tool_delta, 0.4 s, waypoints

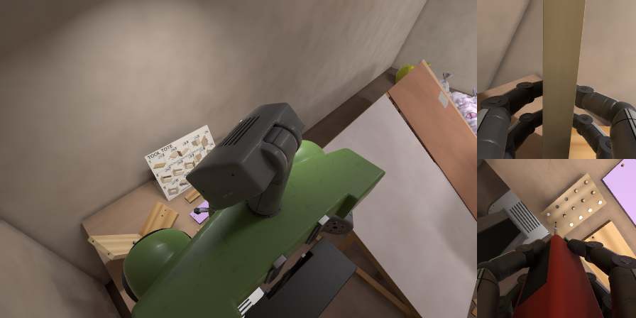R -55 915 454, 2 100 1, -10 -1 99, 21, tips 19 -18 145, 18 19 145, -18 16 145, -18 -16 145. L -421 1014 391, -86 1 50, 43 -52 74, 11, tips 18 14 146, 18 -13 146, -18 -14 146, -18 13 146. Base. Camera 1158, 3 74 68, 100 -3 0

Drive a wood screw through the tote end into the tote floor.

R500500499500500500485t497533481i506450459m507455467r506547464 L469482501500500445489t500465476i500547461m500547462r500453463 B500500500
